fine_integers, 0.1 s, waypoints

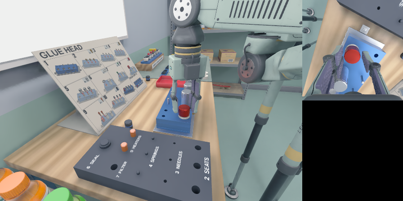R 466 216 51, 0 0 -100, 90 43 0, 41. Base. Camera 434 593 277, 30 -82 -48, -95 -31 -6
46602,21593,5097,-16789,-26537,43,4099,0,0,0

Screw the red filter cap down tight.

46592,21647,5070,-10528,-29599,50,2304,34,-55,0
